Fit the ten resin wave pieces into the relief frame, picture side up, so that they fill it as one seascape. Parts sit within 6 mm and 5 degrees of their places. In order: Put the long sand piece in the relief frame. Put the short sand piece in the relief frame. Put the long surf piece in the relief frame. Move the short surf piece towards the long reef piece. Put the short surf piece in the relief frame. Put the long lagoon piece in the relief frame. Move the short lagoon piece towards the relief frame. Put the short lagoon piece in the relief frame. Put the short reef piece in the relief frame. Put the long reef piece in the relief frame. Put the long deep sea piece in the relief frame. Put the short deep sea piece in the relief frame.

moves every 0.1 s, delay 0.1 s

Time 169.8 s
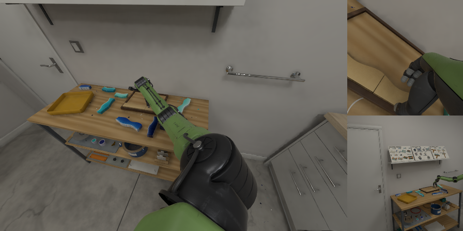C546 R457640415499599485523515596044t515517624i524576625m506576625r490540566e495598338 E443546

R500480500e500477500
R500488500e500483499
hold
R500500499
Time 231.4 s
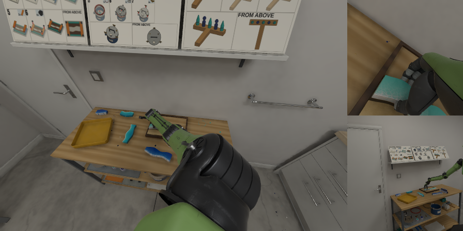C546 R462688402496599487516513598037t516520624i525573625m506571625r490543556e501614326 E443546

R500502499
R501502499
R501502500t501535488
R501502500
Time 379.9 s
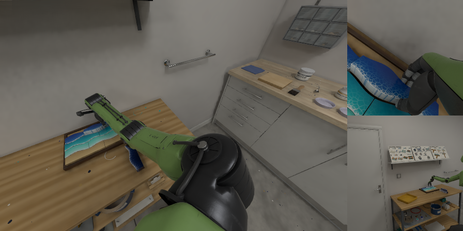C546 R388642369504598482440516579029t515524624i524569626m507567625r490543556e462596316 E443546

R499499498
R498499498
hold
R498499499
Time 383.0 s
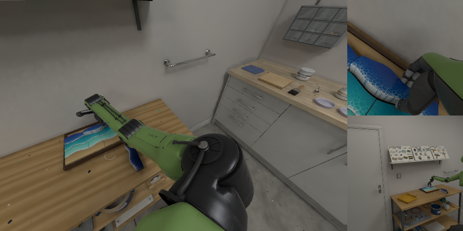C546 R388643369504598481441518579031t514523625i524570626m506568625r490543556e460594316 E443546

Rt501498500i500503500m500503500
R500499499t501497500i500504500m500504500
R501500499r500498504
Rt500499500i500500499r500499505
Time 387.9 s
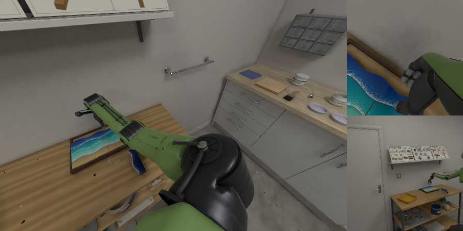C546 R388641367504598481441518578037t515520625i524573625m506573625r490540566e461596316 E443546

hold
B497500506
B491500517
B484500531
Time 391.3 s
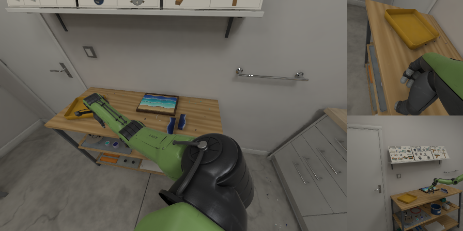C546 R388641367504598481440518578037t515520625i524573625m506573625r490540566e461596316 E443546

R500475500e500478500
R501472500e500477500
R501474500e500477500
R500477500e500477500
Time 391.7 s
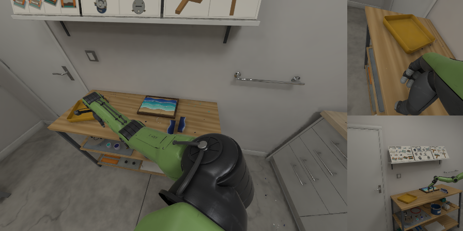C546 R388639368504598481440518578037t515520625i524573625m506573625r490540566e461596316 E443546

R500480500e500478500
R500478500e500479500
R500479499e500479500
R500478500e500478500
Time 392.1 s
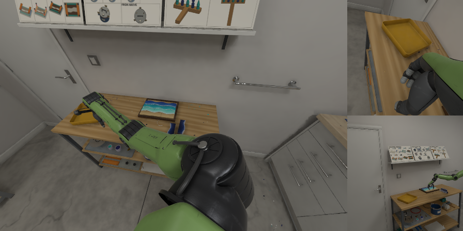C546 R388639367505598481440518578037t515520625i524573625m506573625r490540566e461596316 E443546

R500479500e500478500
R500479500e500479500
R500482500e500479500
R500487500e500482499
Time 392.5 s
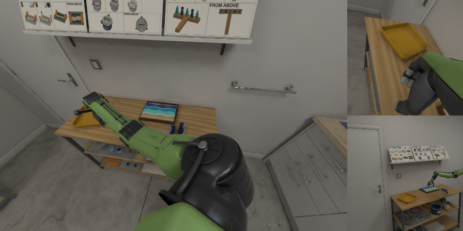C546 R388639368504598481440518578037t515520625i524573625m506573625r490540566e461596316 E443546

hold
hold
hold
hold
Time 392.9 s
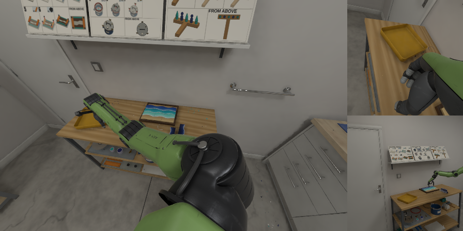C546 R388641368505598481440518578037t515520625i524573625m506573625r490540566e461595316 E443546

hold
R505501501499503500500t500495500i500505500m500505500
R510504504497507499500t500490500i500510500m500510500
R517509508496512499500m500509500
R521511510495515498500
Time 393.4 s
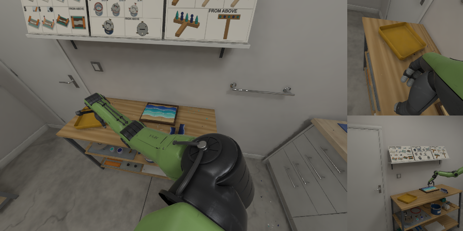C546 R390642368504598479444520580047t515516625i524578625m506578625r490540566e462596316 E443546

R524515510494516498500
R525515510494517498500
R526516509495517498500
R526514508496517498500
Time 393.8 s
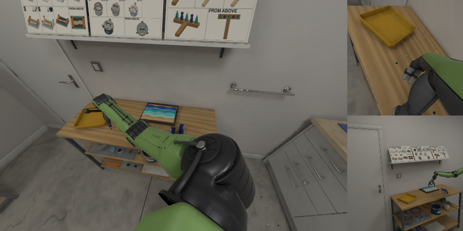C546 R399647372501596471464527589057t515511625i524583625m506583625r490540566e466599318 E443546

R526514508496517498500
R525513508496517498500
R525513508496517497500
R525513508496517497500
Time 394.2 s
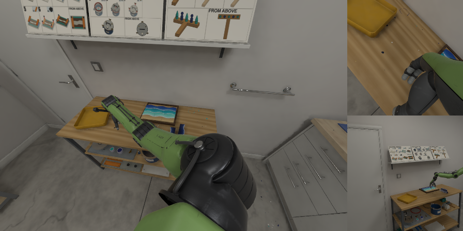C546 R409653375495594466487533593057t515511625i524583625m506583625r490540566e471603320 E443546

R526514508497517497500
R528514507497517497500
R527512505498517497500
R527511504498517497500
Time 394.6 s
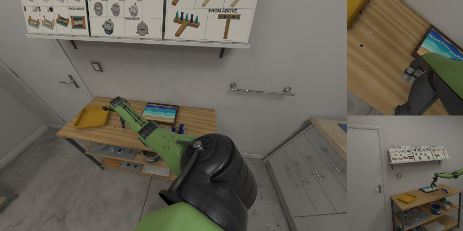C546 R419659378490592463511538592057t515511625i524583625m506583625r490540566e476605322 E443546

R526511503498517497500
R526511502498517496500
R527510503498518496500
R527510503499518496500
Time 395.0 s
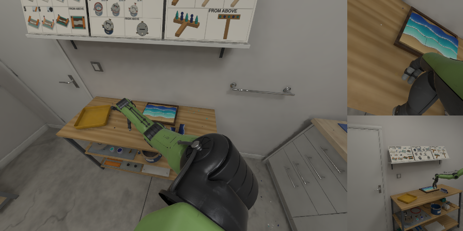C546 R429663380485592463535539585057t515511625i524583625m506583625r490540566e481608323 E443546

R527510502500517496500
R528511502500517496500
R529512501500517495500
R528511501500517495500
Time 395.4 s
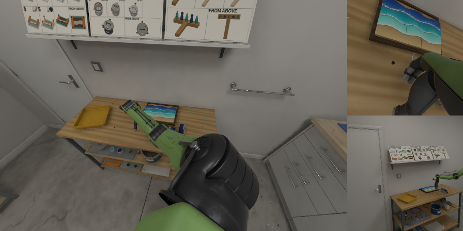C546 R440668381482593467557538573057t515511625i524583625m506583625r490540566e487610323 E443546

R528510500500517495500
R528509499501517495500
R528509499501516495500
R528508500502516494500
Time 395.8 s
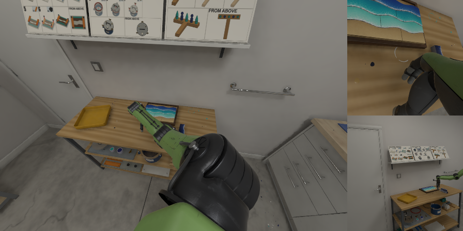C546 R451672381481594472575533557057t515511625i524583625m506583625r490540566e492613324 E443546

R528509500502517494500
R528510498502517494500
R528510497502516494500
R529509497503516494500
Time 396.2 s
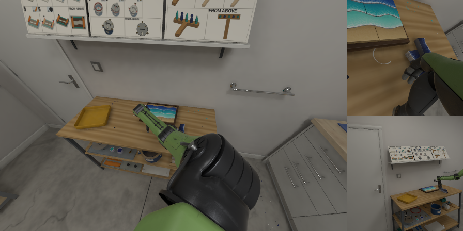C546 R463676382482596479589525538057t515511625i524583625m506583625r490540566e496614324 E443546

R528508497503516494500
R528507497503516493500
R528506497504516493500
R528505496504516493500
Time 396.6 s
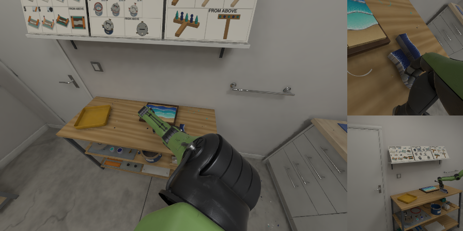C546 R474680381487598487597515518057t515511625i524583625m506583625r490540566e500616324 E443546

R528505495504515493500
R527505495505515493500
R526505495505514493500
R523502496504512494500
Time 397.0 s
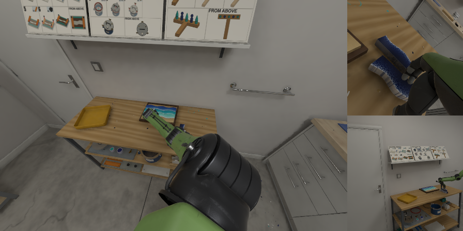C546 R486682380495600495600504497057t515511625i524583625m506583625r490540566e505617323 E443546

R518502496503508495500
R512501496502506496500
R506501497
hold
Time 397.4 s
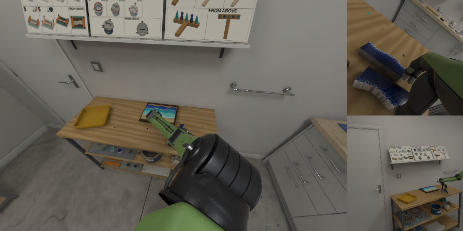C546 R494683378502600500599498483057t515511625i524583625m506583625r490540566e508618323 E443546

R500500500500500500500
R500500500
hold
R500501500
R500502501
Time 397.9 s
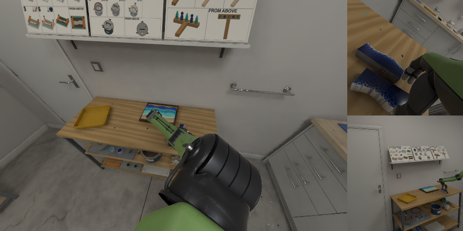C546 R495683378503600500598497482057t515511625i524583625m506583625r490540566e508618323 E443546

R500504501
R500505501500500501500
R499504501
R499503501
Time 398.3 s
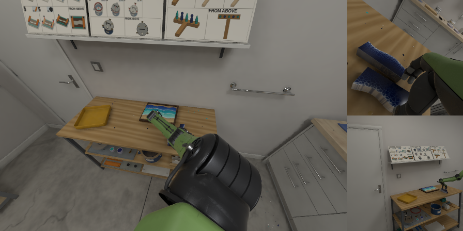C546 R495685379502600500598498482057t515511625i524583625m506583625r490540566e508618323 E443546

R500504501
R500504501500501501500
R499504501
R499505501
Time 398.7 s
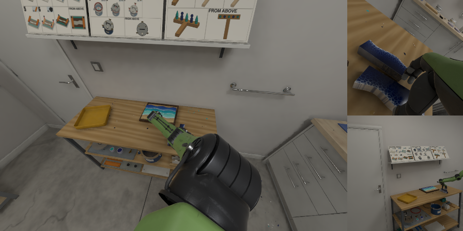C546 R495687379502600500598498481057t515511625i524583625m506583625r490540566e507618324 E443546

R500505500
R501505500
R501505501500500501500
R501504501
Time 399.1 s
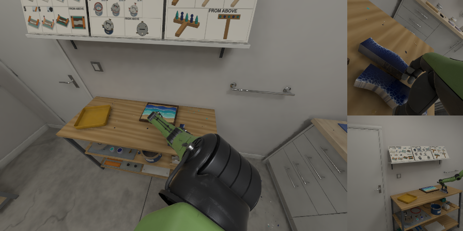C546 R495689380501600500598499481057t515511625i524583625m506583625r490540566e506617324 E443546

R500504501
R500504500
R500505500
R501504500500501501500
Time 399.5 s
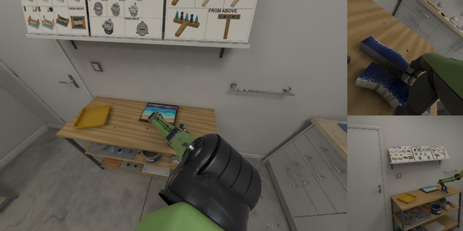C546 R495691380500600500598500481057t515511625i524583625m506583625r490540566e505617324 E443546

R500503500
R500503500
hold
hold
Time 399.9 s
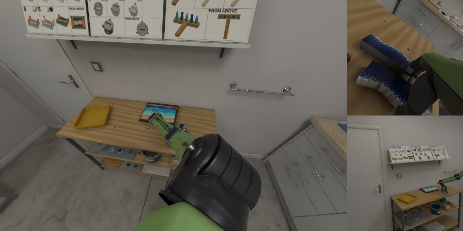C546 R495692380500600500598500480057t515511625i524583625m506583625r490540566e504616324 E443546

hold
Rt500510500i500491500m500492500
Rt500513500i500488500m500488500
Rt500512500i500488500m500488500
Rt501510498i499498499m500498498r500500499
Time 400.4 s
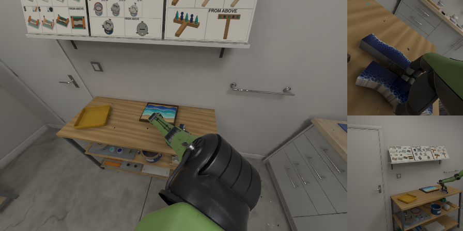C546 R495692380500600500598500480046t515516625i524577625m506577626r490540566e503616325 E443546

Rt502527493i498492498m499492496r500500497
Rt504542485i498484496m499484493
Rt504539486i498480496m499481494r500500497
Rt504540485i498476494m500477492r500500497
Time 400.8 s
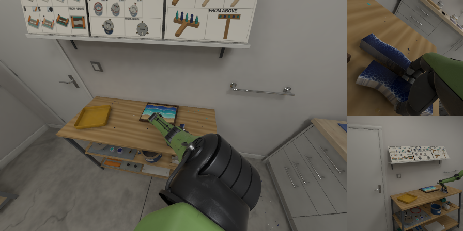C546 R495692380499600500598500480043t515519624i523577625m506578625r490540563e504616324 E443546

hold
Rm499477493r500501497
hold
Rr500501497
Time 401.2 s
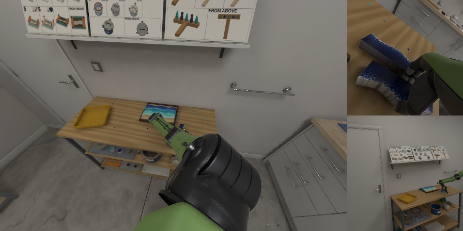C546 R495692380500600500598500480043t515519624i523577625m507577625r490540560e503616324 E443546

hold
hold
R499497500m500478493r500501499e500497500
R499491500e500491500
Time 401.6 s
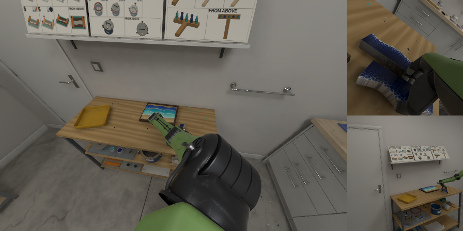C546 R495692380500600500598500480043t515519624i523576625m506577625r490541557e504616324 E443546

R500482499e501484499
R500474499e502479499
R501470499e503478499
R501472499e502477500
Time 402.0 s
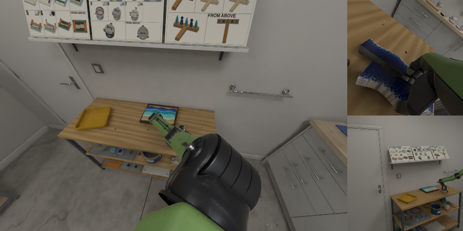C546 R495692380500600500598500481043t515519624i523576625m506577625r490542556e504616324 E443546

R500478500e500477500
R500486500e498481500
hold
hold
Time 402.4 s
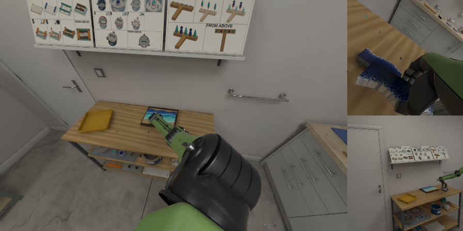C546 R495692380499600500598501481043t515519624i523576625m506577625r490542556e504616324 E443546

hold
hold
hold
B502500498
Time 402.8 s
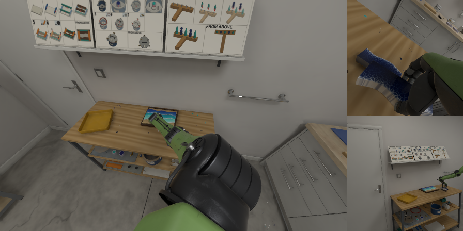C546 R495692380499600500598501480043t515519624i523576625m506577625r490542556e503616324 E443546

B510500492
B521500482
B534499471
R498501502 B544498461
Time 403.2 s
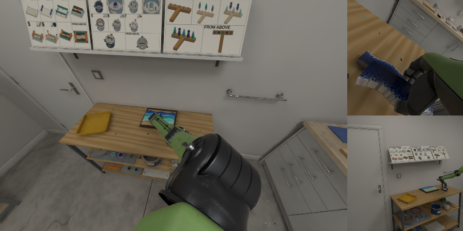C546 R494692380499600500598501481043t515519624i523576625m506577625r490542556e503616324 E443546

B554498454
B561497449
R500499501500500500500 B567497444
B570496440
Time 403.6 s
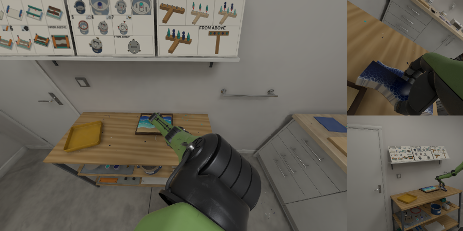C546 R495692380500600500598500480043t515519624i523576625m506577625r490542556e504616323 E443546

B570496442
R500500500t503541485i499478495r500501499 B568496442
B563497447
B557497452
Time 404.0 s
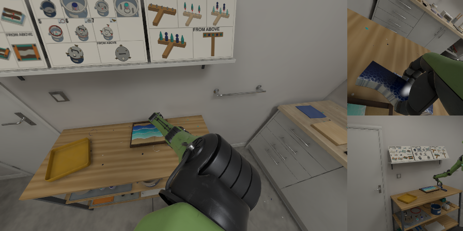C546 R496693380500600500598500480042t514519624i524576625m507577625r490543556e505616322 E443546

B549498459
Rt504540486i497479495m499479493 B539499467
B528499478
Rt504539486i497480495 B516499487
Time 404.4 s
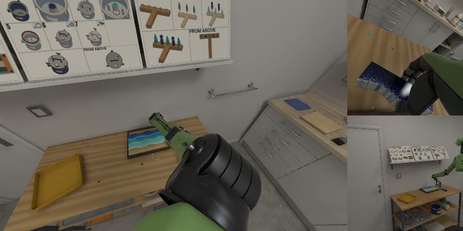C546 R496693380500600500598500480042t514519624i524576625m507577625r490543556e505616323 E443546

R500497498
hold
hold
hold
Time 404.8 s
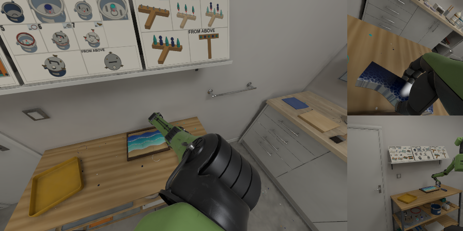C546 R495692380499600500598501480043t514519624i524576625m507577625r490543556e503616325 E443546

hold
hold
hold
R501499499t505539486i498479495
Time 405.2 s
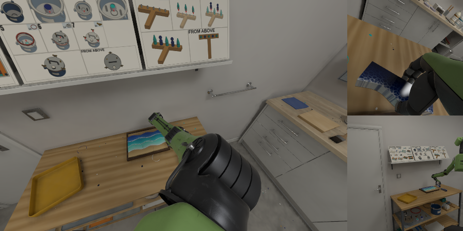C546 R495692380500600500598500480043t514519624i524576625m507577625r490543556e504616324 E443546

hold
hold
hold
hold
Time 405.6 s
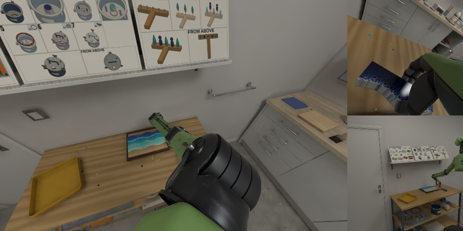C546 R495692380499600500598500480043t514519624i524576625m507577625r490543556e503616324 E443546

hold
hold
hold
R496498502499497501500
R492496505499493503500
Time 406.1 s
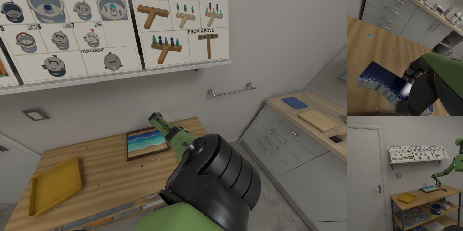C546 R495692380500600500598500480043t514519624i524576625m507577625r490543556e503616324 E443546

R487494508498489505500
R485493510498486506500
R483491512498484506500
R483489513498484506500
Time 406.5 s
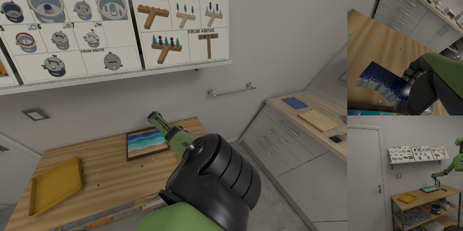C546 R490691383494600497600506494043t514519624i524576625m507577625r490543556e503616325 E443546

R482489513498484506500
R481489511498484505500
R481489510499483505500
R481488510499483505500
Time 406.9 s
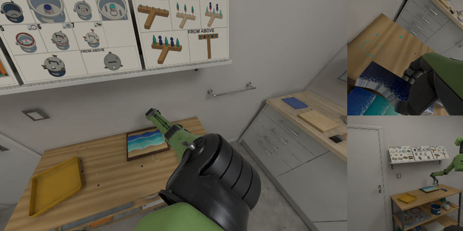C546 R483687387487599491598514516043t514519624i524576625m507577625r490543556e503614326 E443546

R481489509499483504500t506539486m498479493
R480488508499483504500
R480488507499484504500
R480487507500484504500
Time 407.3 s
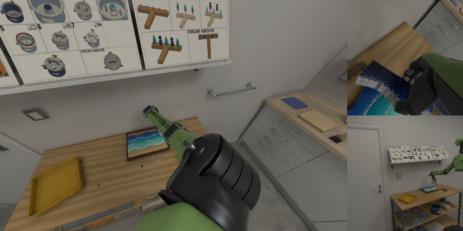C546 R475682391484598486590520539043t516519625i523576625m505576625r490543556e502614326 E443546

R480487507500483504500t503540485
R480487506500483503500
R479487506500483503500
R478487506500483503500t502540485
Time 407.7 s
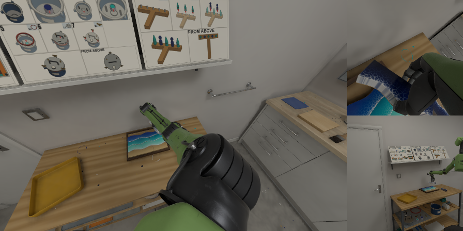C546 R467677393483597482577524559042t517519625i523576625m505576625r490543556e500613327 E443546

R478486505500483502500
R477486504500483502500
R476485503500482502500
R476485502501482502500t501540485
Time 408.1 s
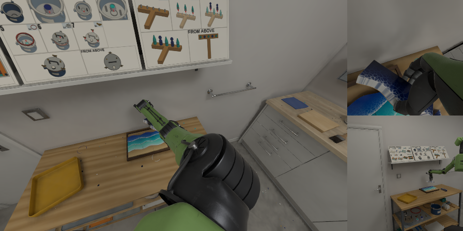C546 R458672395485596478560527576042t516519625i523576625m505576625r490543556e497611328 E443546

R476485501501483502500
R477485500501483501500
R477485500501483501500
R476484500501483501500
